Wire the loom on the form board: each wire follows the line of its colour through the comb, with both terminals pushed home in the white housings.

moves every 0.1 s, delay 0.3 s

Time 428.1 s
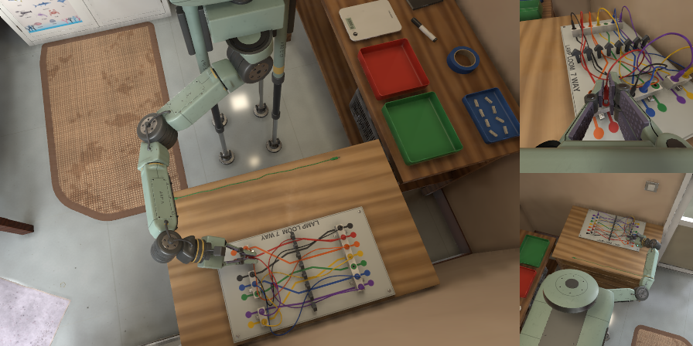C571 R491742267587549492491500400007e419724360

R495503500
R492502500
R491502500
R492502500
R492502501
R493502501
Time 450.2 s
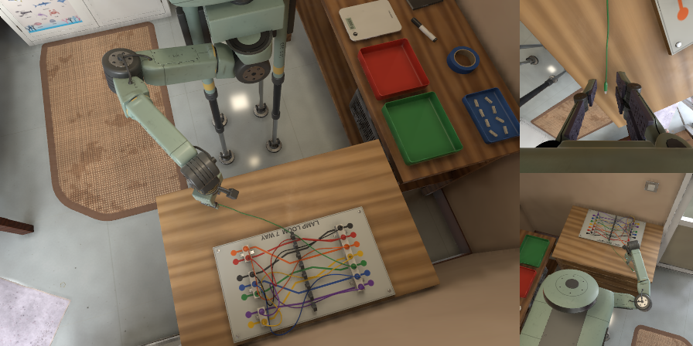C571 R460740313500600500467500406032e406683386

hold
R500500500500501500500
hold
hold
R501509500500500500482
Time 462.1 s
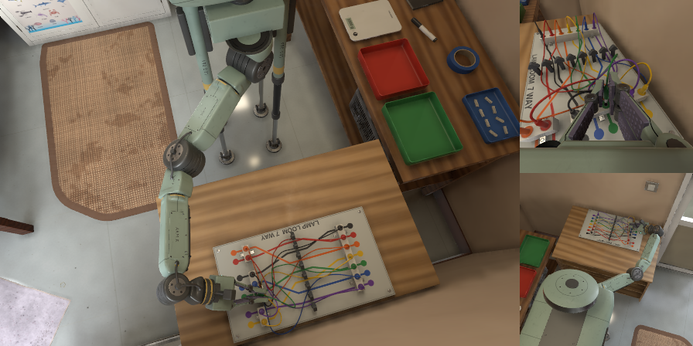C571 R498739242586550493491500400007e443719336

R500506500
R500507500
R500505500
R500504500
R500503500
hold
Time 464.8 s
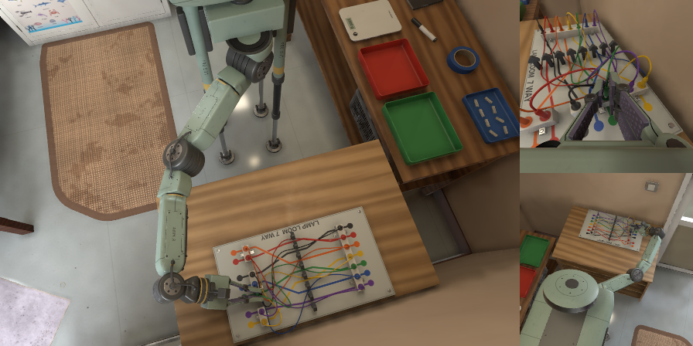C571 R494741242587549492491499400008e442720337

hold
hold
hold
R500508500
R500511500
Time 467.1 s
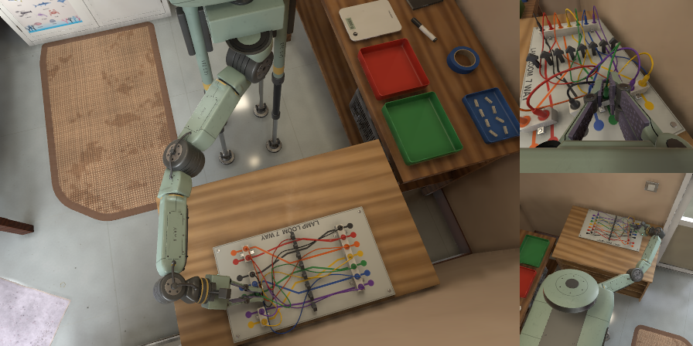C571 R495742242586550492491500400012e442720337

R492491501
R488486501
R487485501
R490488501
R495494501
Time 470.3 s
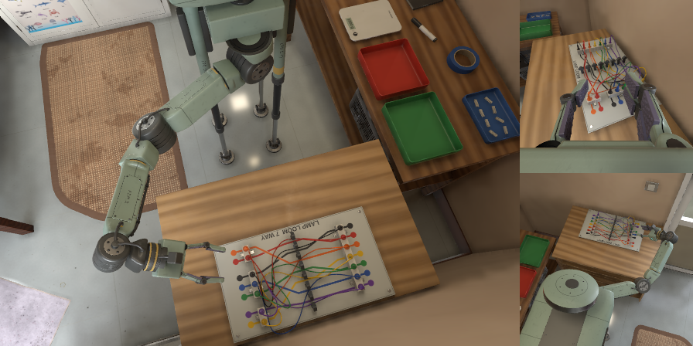C571 R471708261586550492491500400060e423707351

hold
hold
hold
hold
hold
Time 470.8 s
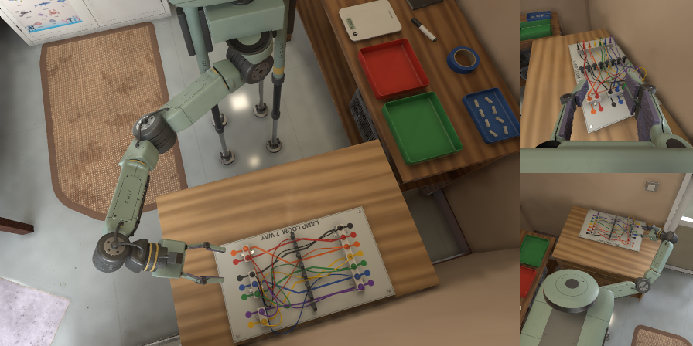C571 R471708261586550492491500400060e423707351

done
